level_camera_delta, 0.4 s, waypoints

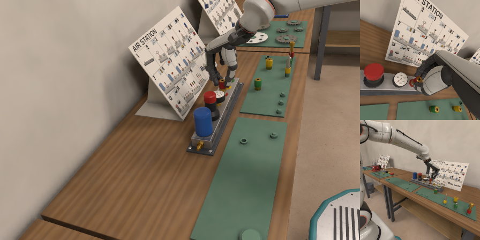R 80 506 908, -1 100 -1, -70 0 71, 16, tips 22 47 177, 34 84 179, 9 85 178, -14 61 80, -31 59 72. Base. Camera 598, -8 58 81, 99 13 0

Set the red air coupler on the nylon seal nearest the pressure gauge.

R499502500501568499485t502510497i499493498m500496498r499500500l501500501 B500500500
